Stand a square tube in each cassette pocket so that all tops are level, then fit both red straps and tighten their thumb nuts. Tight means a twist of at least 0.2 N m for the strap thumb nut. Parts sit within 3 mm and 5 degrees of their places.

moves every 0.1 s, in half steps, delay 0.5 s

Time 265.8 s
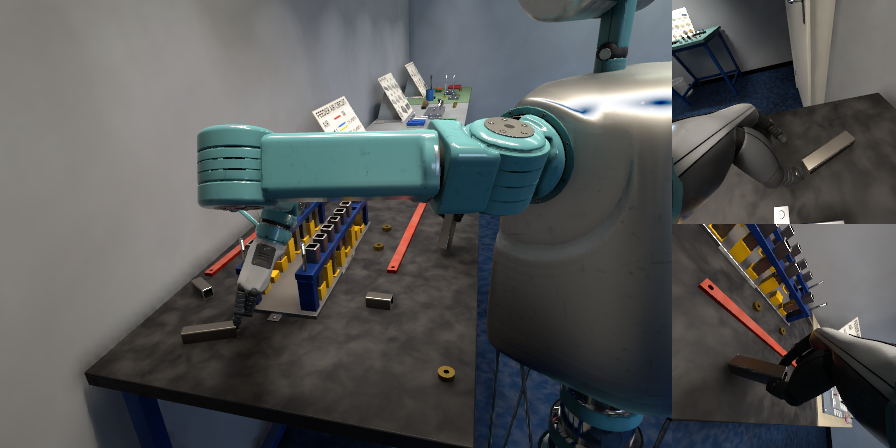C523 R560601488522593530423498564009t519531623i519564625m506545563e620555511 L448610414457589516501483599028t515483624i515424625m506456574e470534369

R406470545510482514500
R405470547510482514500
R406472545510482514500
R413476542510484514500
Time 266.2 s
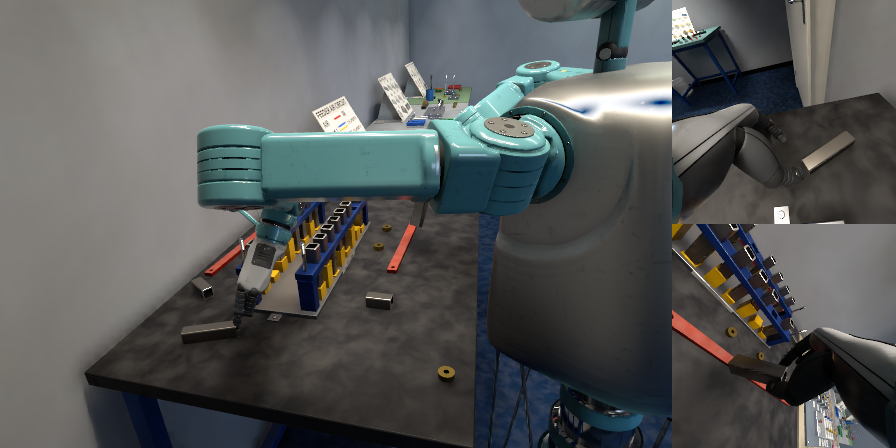C523 R546590495514591539418489556009t520531623i519564625m506545563e614535510 L448610413457589516501483599028t515483624i515424625m506456574e470534369

R425484536508486513500
R445494528506488509500
R463502518503492507500t502528489i502471487
R482504509502496504500
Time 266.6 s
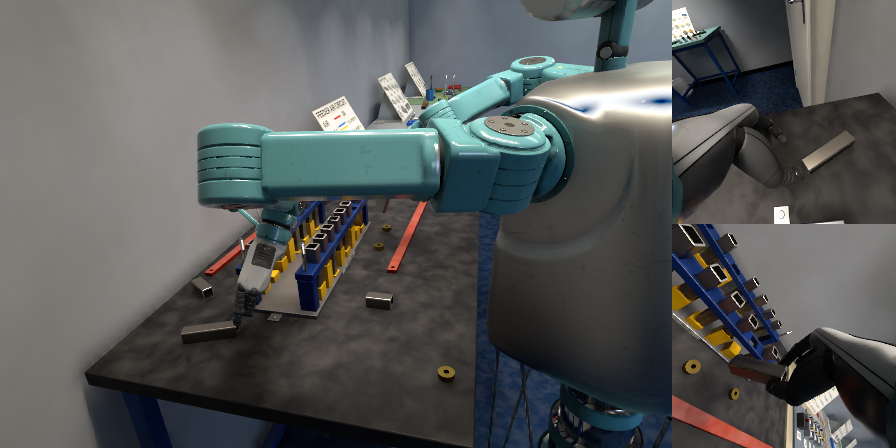C523 R524583506500588547413477543009t520531623i519564625m506545563e610532508 L448610414457589516501483599028t515483624i515424625m506456574e470533369

R493504503
Ri505473488
hold
hold
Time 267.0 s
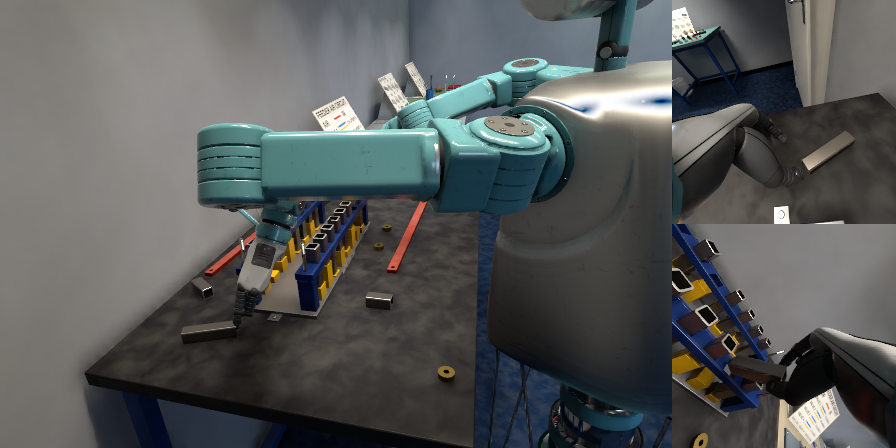C523 R509580512490585551411469534009t520531623i519564625m506545563e605533505 L448610414457589516501483599028t515483624i515424625m506456574e470533369

R502504501500494500500t500528489i503472488
R502506504499488497500
R503506507501486496500
R501504506501488496500i501471487
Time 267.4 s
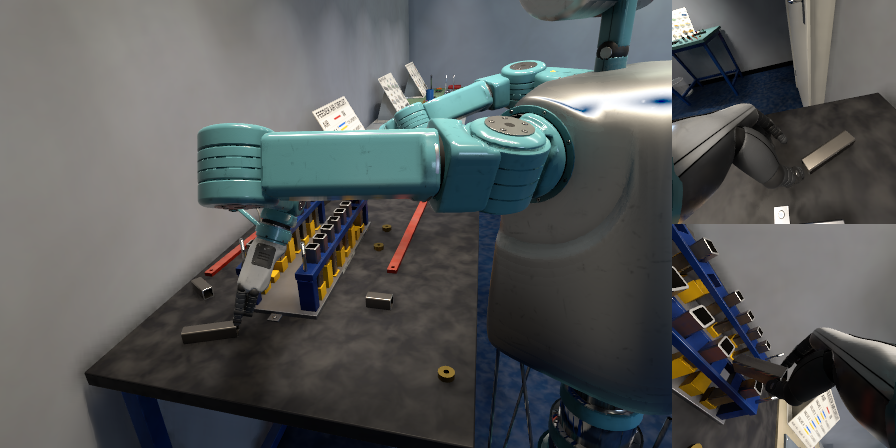C523 R508580513488585551411468533009t520530624i516564625m506545563e604534504 L448610414457589516501483599028t515483624i515424625m506456574e470533369

R502508501501492496500
R502510501
R503508502t504528488i505473488
R505504503
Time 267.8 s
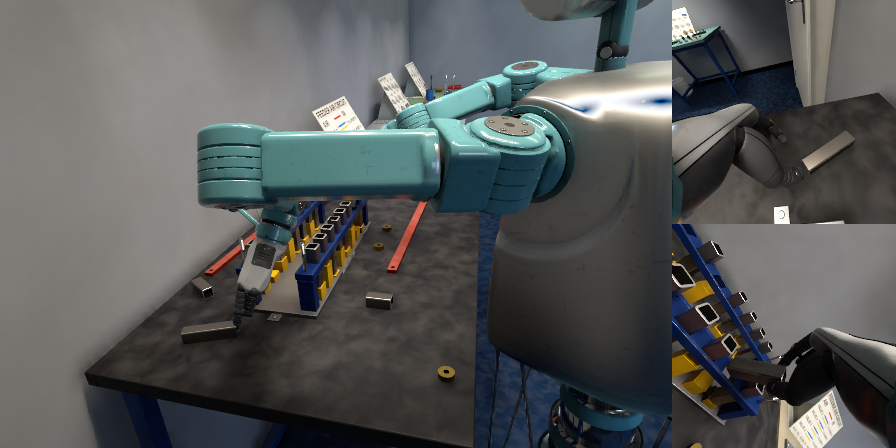C523 R508582514487585551409469528009t518530624i520564625m506545563e605534505 L448610414457589516501483599028t515483624i515424625m506456574e470533369

R509500504
R511498505501500498500
R501498498506500487500
R488498489513500475500
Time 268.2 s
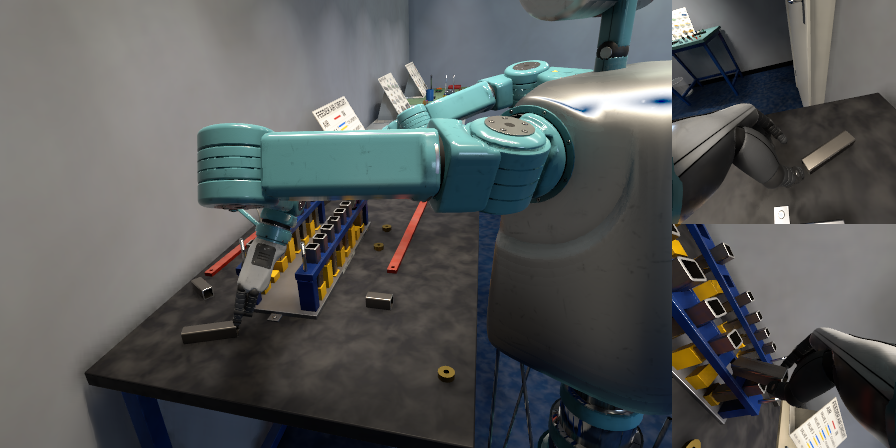C523 R508583514486585551407471523009t517530624i515564624m506545563e606534506 L448610414457589516501483599028t515483624i515424625m506456574e470533369

R476498481517500465500t500528489i503472487
R472498484518500464500
R471500485518500464500e434510448
R471500485517500468500e440530449
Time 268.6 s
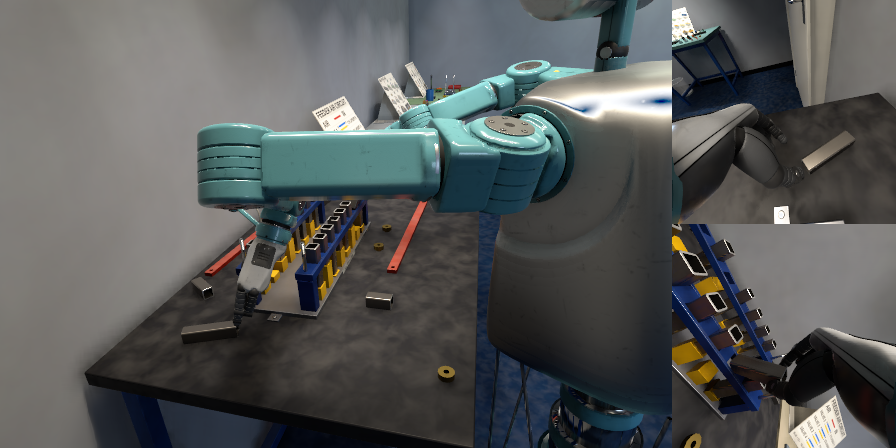C523 R510583515487585551407472523009t520530624i518564625m506545563e608534507 L448610414457589516501483599028t515483624i515424625m506456574e470533369

R477506487511500476500t499528489i505473488e459530460
R487506491507500486500e473520472
R493508495505500493500e487518487
R497506498e493518495
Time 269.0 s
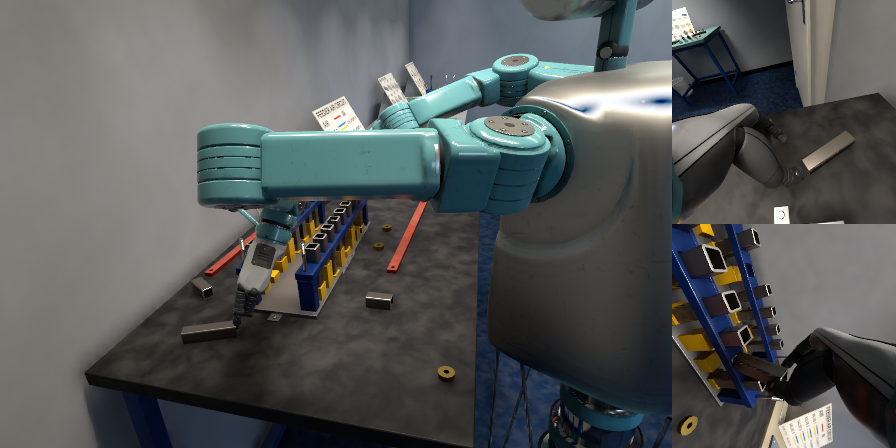C523 R506583513507579561403493521009t520530624i515564624m506545563e597530499 L448610413457589516501483599028t515483624i515424625m506456574e470533369

Re500510500
R500500500
Rt498528489
hold
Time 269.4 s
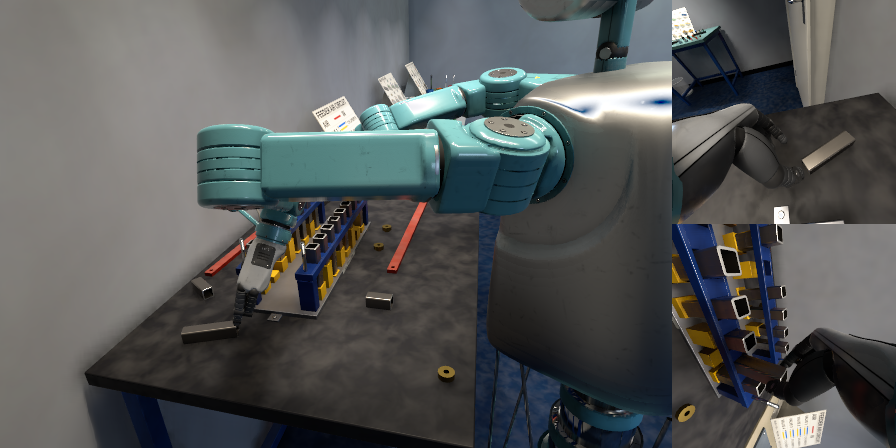C523 R502584511519572567402506521009t519530624i517564625m506545563e587536490 L448610413457589516501483599028t515483624i515424625m506456574e470534369

hold
R498512499t498526490i503474489 L492506502
R498526496 L485514504500498500500
R498540496t499524491i504476490e498530496 L477524509500496500500
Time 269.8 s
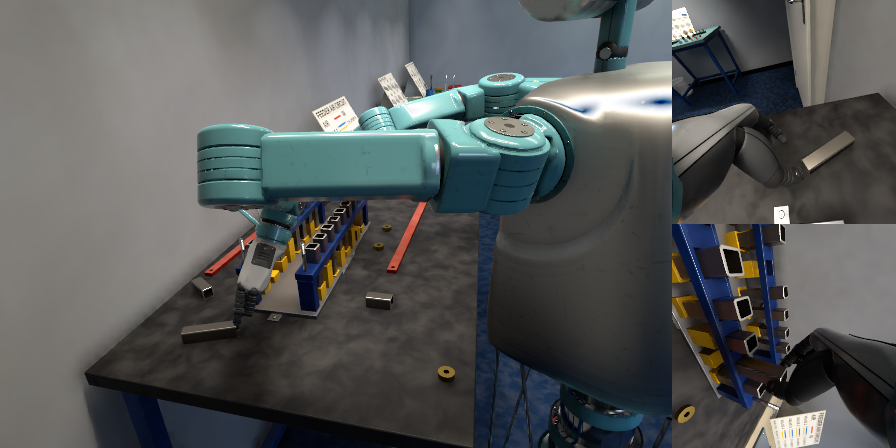C523 R502585511519572567402506521009t519530624i517564625m506545563e587538489 L448610414457589516501483599028t515483624i515424625m506456574e470534369

R498546499t499518494i503482493e499540497 L473528511500496500500t500498500i500502500
R500542500t500506498i501494498e499536497 L476532510t500496500i500503500e499522519
R500532500t500499500i499500500 L481534506500498500500t500498500i500501500
R500518500t500499500i500501500 L488532504502498501500i500501500
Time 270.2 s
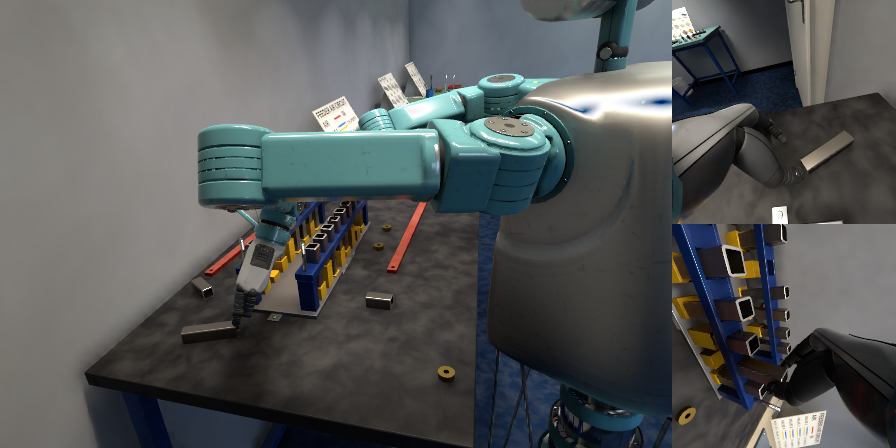C523 R502586511519572567402506521010t518530624i516564624m506545563e586538489 L447610414457589516501483598028t515483624i515424625m506456574e470534369

Rt500498500i500501500 L491526503t501491499i501509499m500500499
Rt500498500i500502500 L496516502t500499500i500501500m500501500
Rt500493500i500506500m500500502 Lt500496500i500504500
Rt499490500i500510500m500499506 Lt499502501i499498501m500500501
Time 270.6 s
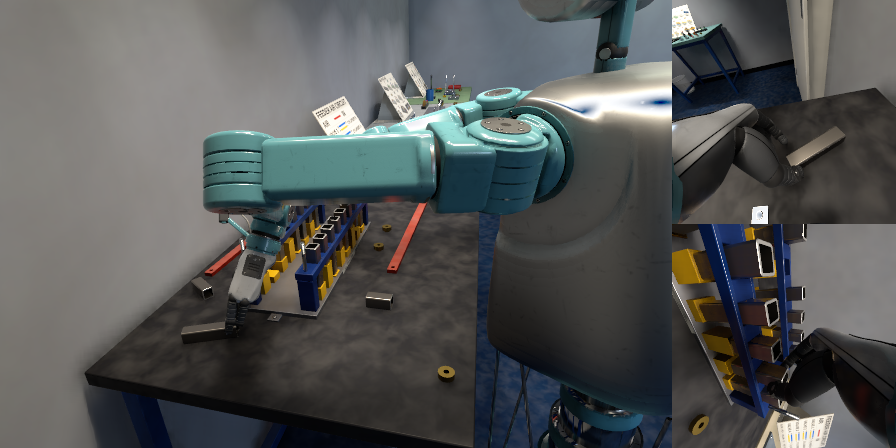C523 R501595510519572567402506521011t517529624i515565624m506545563e586545488 L442617416457589514498483599025t515480624i515426625m506456574e470537373

Rt498492500m500498507 Lt500499500i500501500
Rm500499507 Lt500496500i500504500
Ri500501501m500500505 Li500505500
Lt500496500i500504500
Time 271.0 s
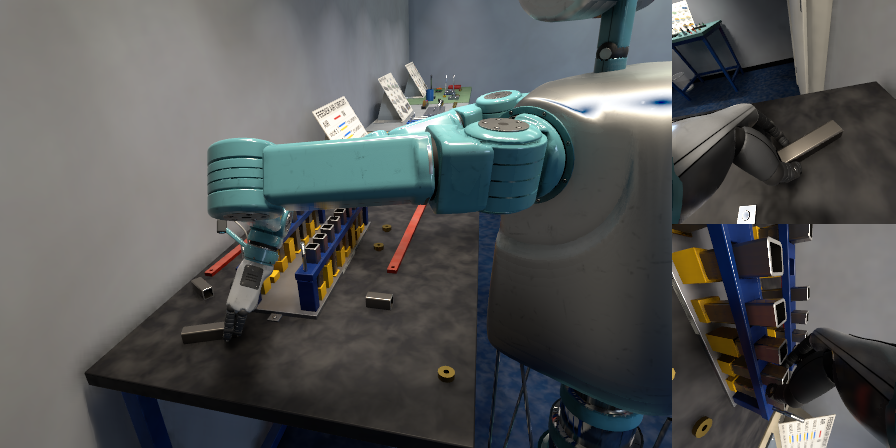C523 R501597510519572567402506521015t517526624i515567625m506545563e586547488 L440622416457589515497482598018t516476624i516430625m507457574e470539375

Rm500501502 Lt500501500i500505500
Li500503500
Lt500491498i501509498m500500499
Lt501480494i502516494m500500497
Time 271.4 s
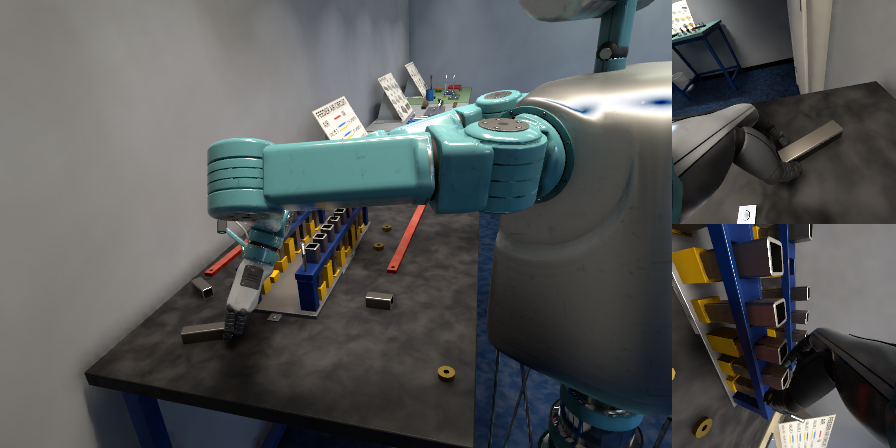C523 R501597510519572567402506521027t516517624i515576625m506543571e586547488 L440622416457589515498482598015t516474624i515432625m507456574e470540375

Lt502473491i504523491
Lm500500497
Li504523491m500500497
Lm500500497
Lm500500497
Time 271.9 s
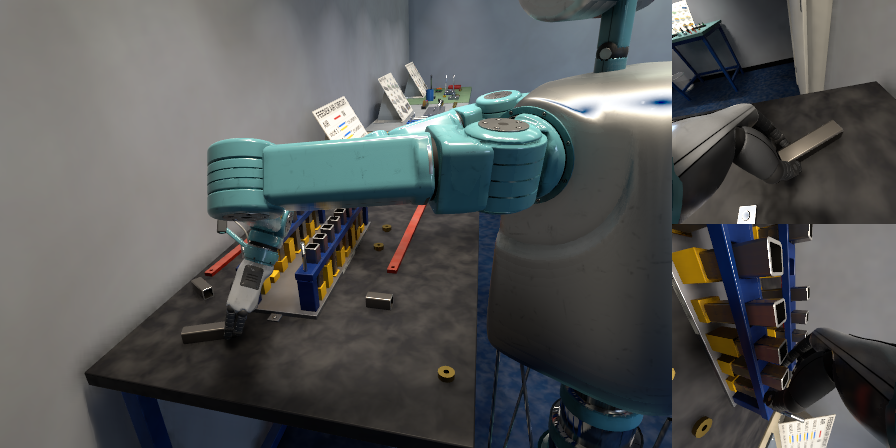C523 R501597510519572567402506521028t515517624i515576626m506544574e586547488 L440622416457589515497482598012t515473624i515436625m507456574e470539375

hold
Lt503476492m500500497
hold
Lm500500497
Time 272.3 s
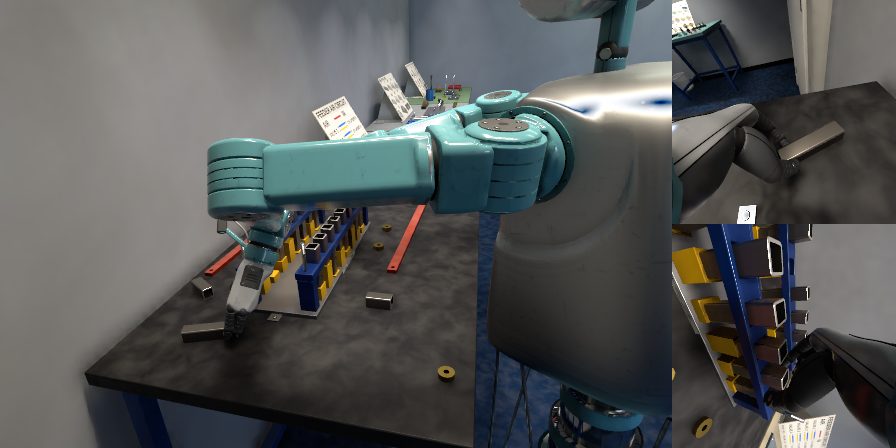C523 R501597510519572567402506521028t515517624i515576626m506544574e586547488 L440622416457589515497482598010t515471624i516436625m507456570e470540375

hold
R500484500 L498492499499500497500
R500458500498502499500 L498480499501500491500m500499498
R505428503494508501500 L494466498502500482500
R514406507488518504500 L488456499502500472500
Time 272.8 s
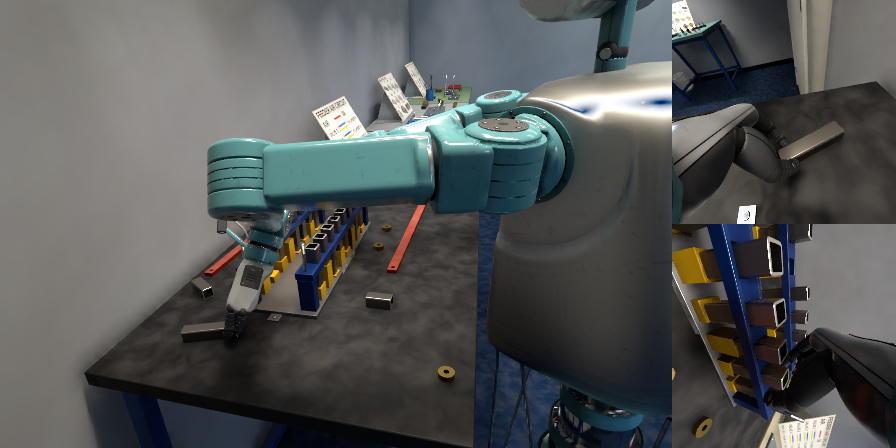C523 R501597510519572567402506521028t515517624i515576626m506544574e586547488 L440622416457589515498482598010t515471624i516436625m507456566e470539375

R531400514481526506500 L484452499502500465500
R552408523480532508500 L483452500504500462500
R573428531480534508500e548450543 L482456498504500462500
R590450535480534511500 L479460498504500462500
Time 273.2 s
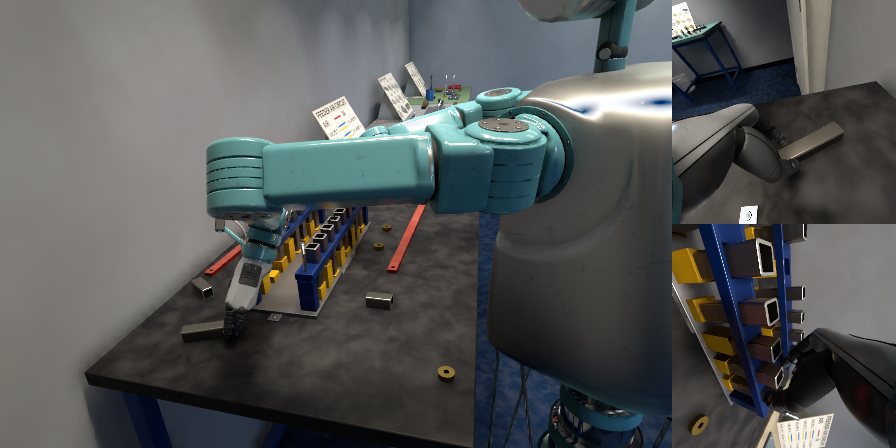C523 R501594511519572567402506521028t515517624i515576626m506544574e586544488 L440621416458590515497483598010t515471624i516436625m507456564e470539374

R601472540480534511500 L477466499503500463500
R604490542482534512500 L475470497503500463500
R607500542481534514500 L481478499503500471500
R608502540483534515500
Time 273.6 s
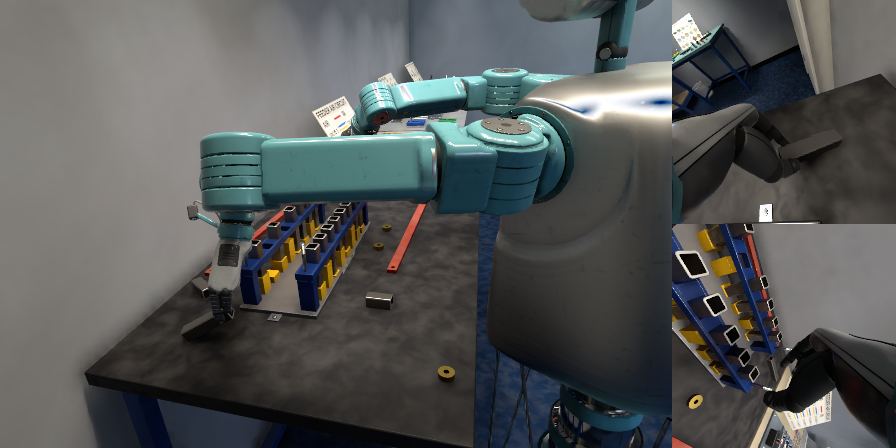C523 R508574513526580554407506537028t515517624i515576626m506544574e589534492 L438611416481597517493482598010t516471624i516436625m507455562e470536371

R608504540484534516500 L497496501
R608504540484534516500
R607504539486532517500
R607502539489532517500
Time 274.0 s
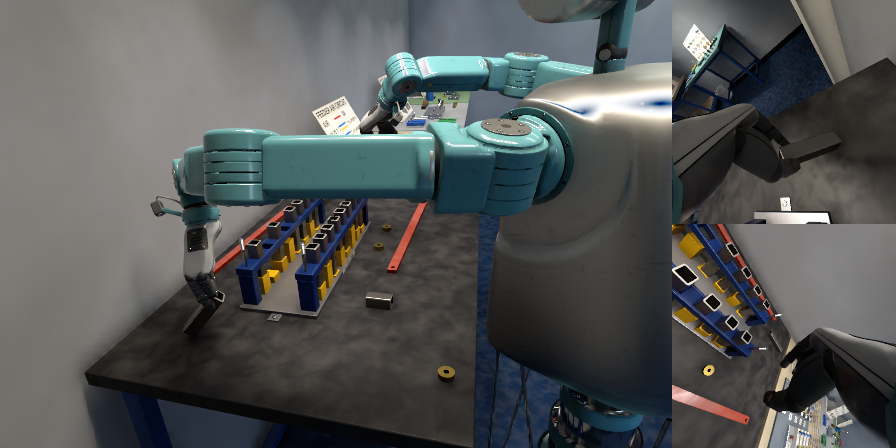C523 R525567519530588538416505554028t515517624i515576626m506544574e605528504 L435605416505598519488481597010t516471624i516436625m507455562e470535376

R607504539489534517500
R607502539489534519500
R607504539491534520500
R606506536494534520500
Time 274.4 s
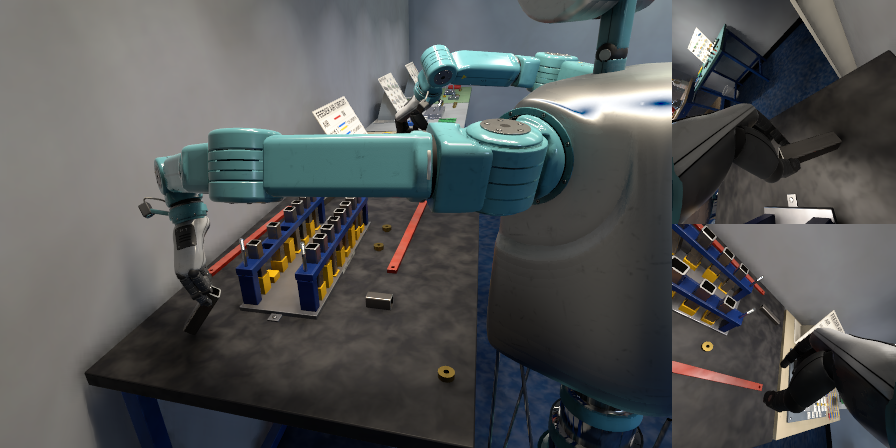C523 R550567527525595519433503574028t515517624i515576626m506544574e626531514 L434603416515597521486481597010t516471624i516436625m507455562e470536379

R594512533493530517500
R577518526495524514500
R551516518499516509500
R522510507
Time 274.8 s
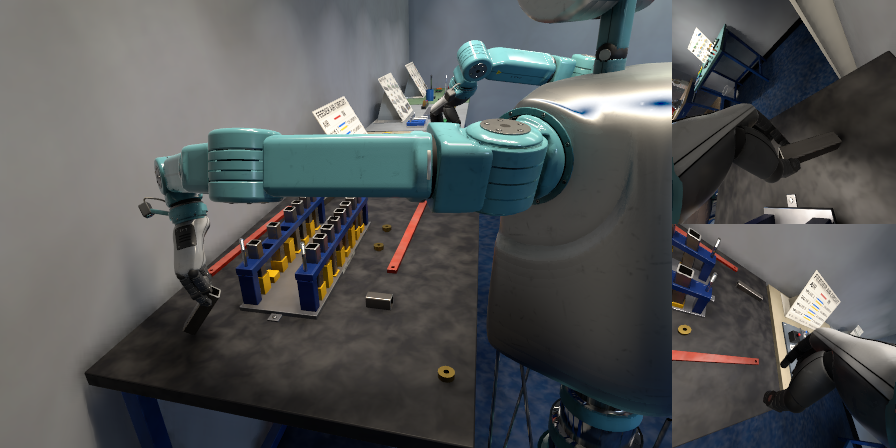C523 R571568535514599506452501588028t515517624i515576626m506544574e648534516 L433603415514597521486481597010t516471624i516436625m507455562e470536378

hold
hold
hold
L500472500t503473490i504526489
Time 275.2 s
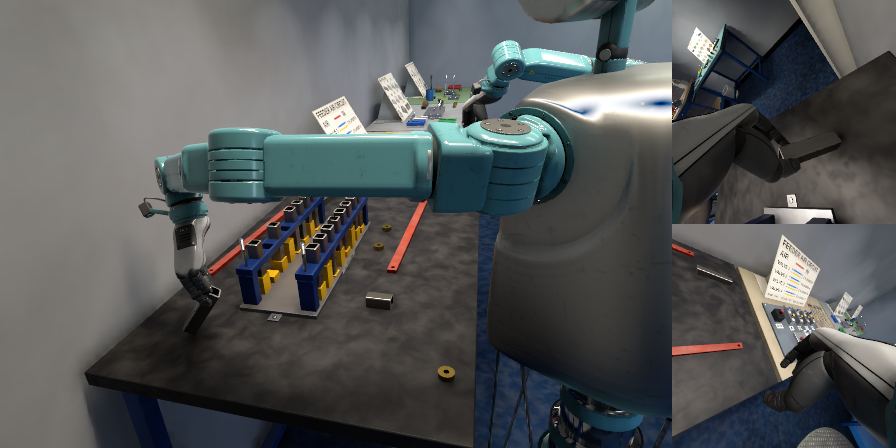C523 R590570542502600500472500596028t515517624i515576626m506544574e669538513 L434603415514597521486481597010t516471624i516436625m507455562e470536378

L500444500500502500500t503471488i505528487
L500432500498514499500i501530486
L502436501493526500500t507472489
L501442506490534500500
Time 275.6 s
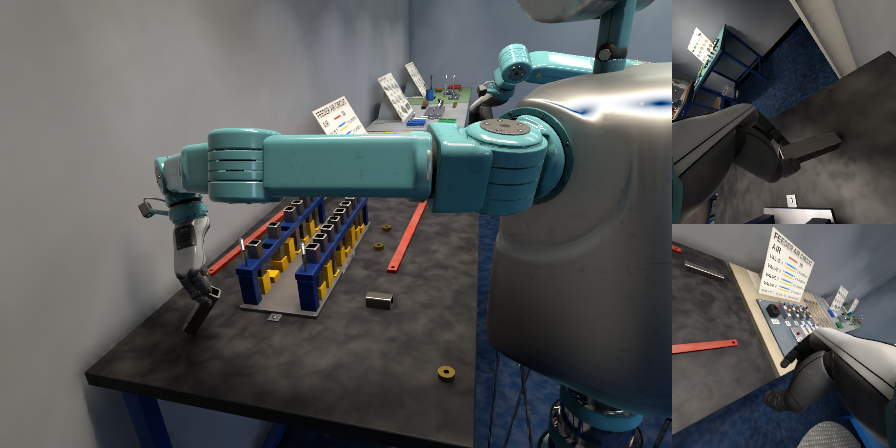C523 R593572543500600500475500597028t515517624i515576626m506544574e671538512 L433603415514597520486481597010t516471624i516436625m507455562e470536378

L501450506490536500500t508471488i503529487
L503454507490536500500
L503454509491538503500
L505454513491538503500e507468507
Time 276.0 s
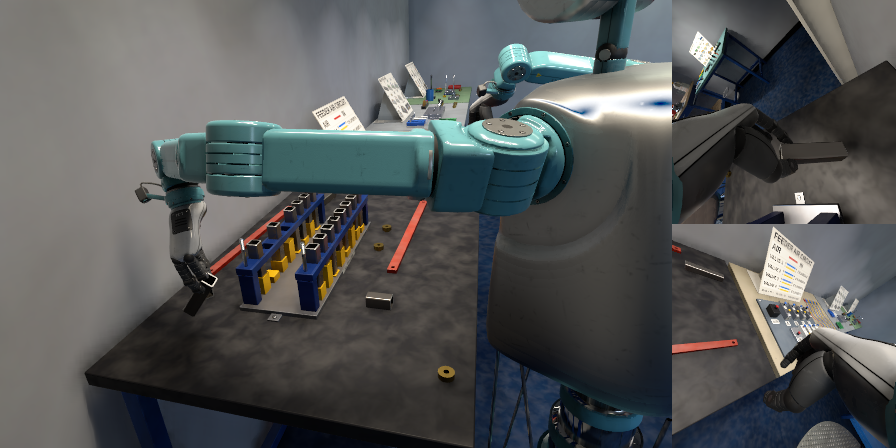C523 R593572543500600500475500597028t515517624i515576626m506544574e671538512 L433594415515597520490482598009t512469623i519436625m507455562e470532377

L507456515491538503500e508462510
L510456517491538503500e509466504
L513458521489538505500e509472504
L515462525491536506500t501471488e508474506
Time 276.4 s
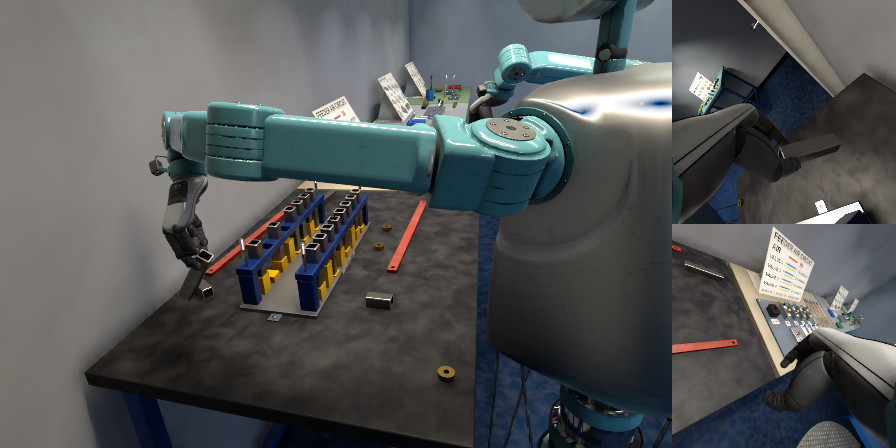C523 R593572543500600500475500597028t515517624i515576626m506544574e671538512 L434583416519598508514489598010t517470624i516437625m507455562e471527379

L515464527492536504500e510472507
L518466530492536504500e509478504
L520470531493538507500e507480507
L521474534493538507500
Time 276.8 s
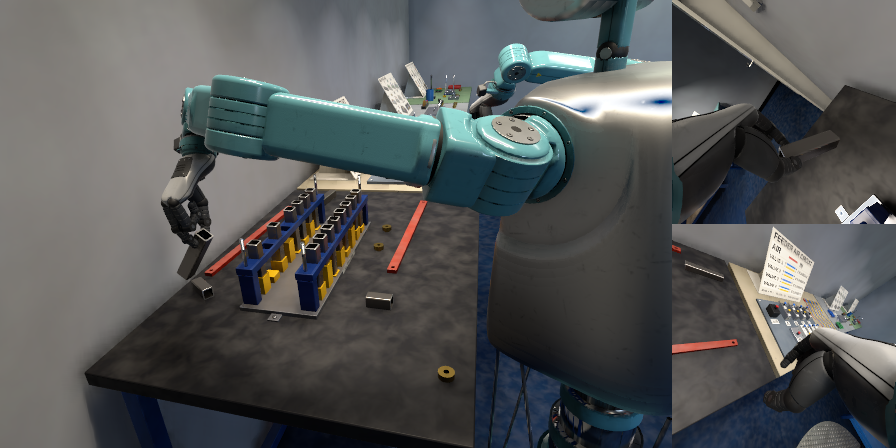C523 R593572543500600500475500597028t515517624i515576626m506544574e671538512 L435574418517598497541496591010t519470624i516437625m507455562e473521380

L522476535494538508500
L524480536494536508500
L524482539494536508500
L526486540495538507500t500471488
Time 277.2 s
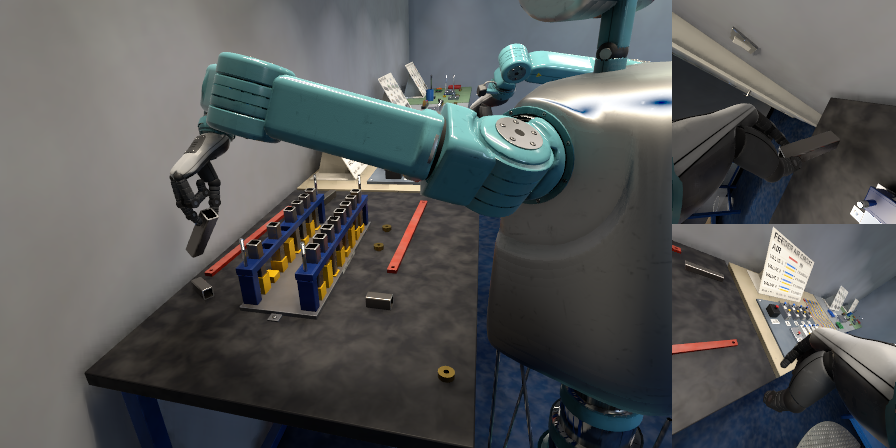C523 R593572543500600500475500597028t515517624i515576626m506544574e671538512 L438566424511598486564503577010t519470624i516436625m507455562e474515382

L526488540497538508500
L526490537498538511500
L526490537498536511500
L527492538497536508500
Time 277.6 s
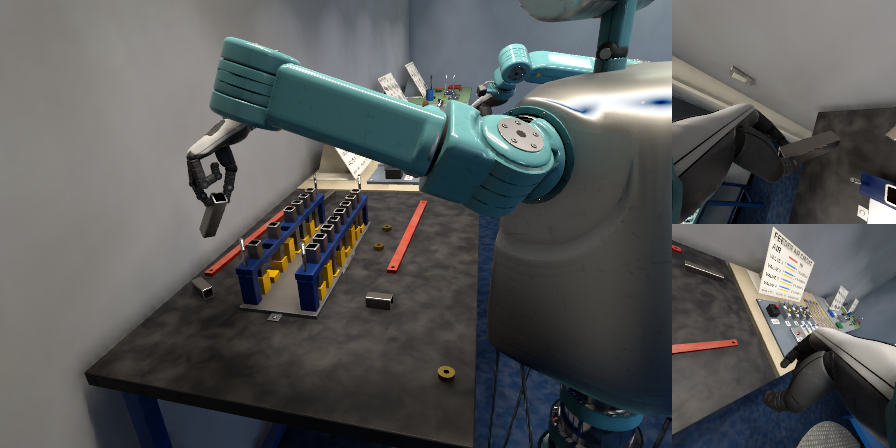C523 R593572543500600500475500597028t515517624i515576626m506544574e671538512 L442561431501598480582511556010t518470624i516436625m507455562e476512383

L526492540499538509500
L526494537500538510500
L526498537500538510500
L526504537500536510500
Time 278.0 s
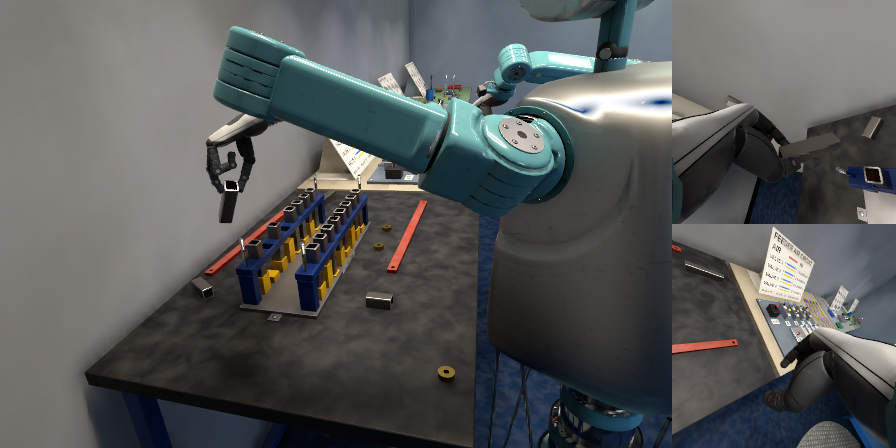C523 R593572543500600500475500597028t515517624i515576626m506544574e671538512 L447559438491597478592517535010t517470624i516436625m507455562e477509384

L524508536500536510500
L518514527500530507500
L513518516502520504500
L507514507502510501500
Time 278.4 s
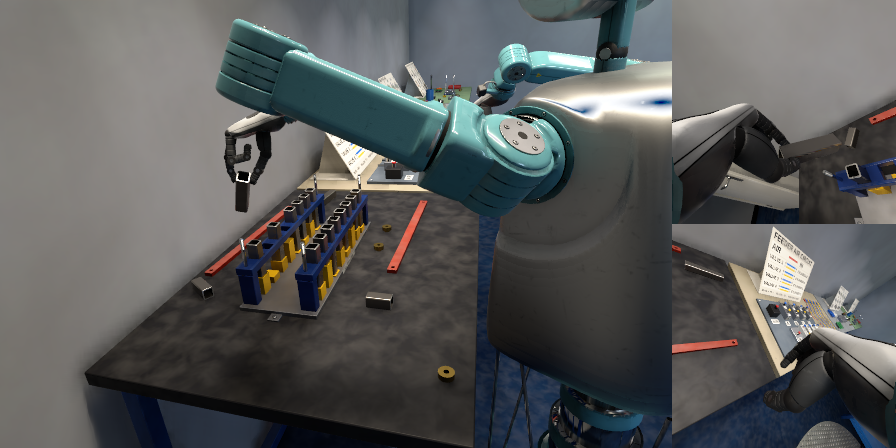C523 R593572543500600500475500597028t515517624i515576626m506544574e671538512 L452558447476595481597525505009t516470624i516436625m507455562e478508385

L503508502
hold
hold
hold
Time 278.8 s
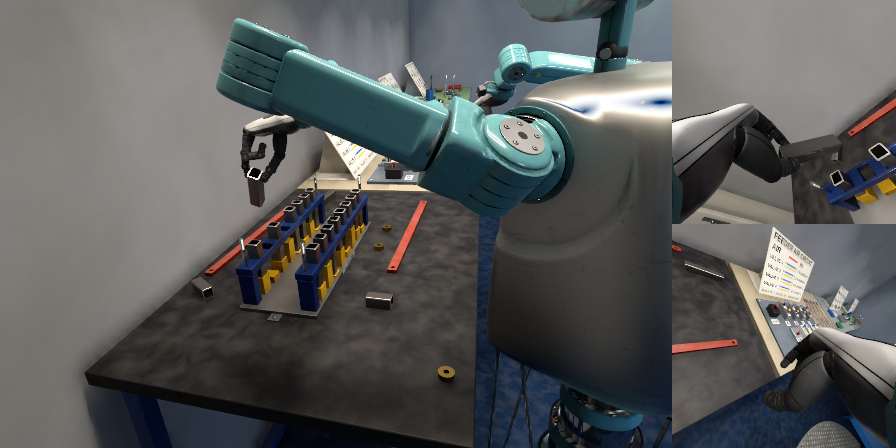C523 R593572543500600500475500597028t515517624i515576626m506544574e671538512 L456559454466593488593531481009t516470624i516436625m507455562e478508385

L500500500493498503500
L501506498485496504500
L502524501479494505500
L501542506477492506500
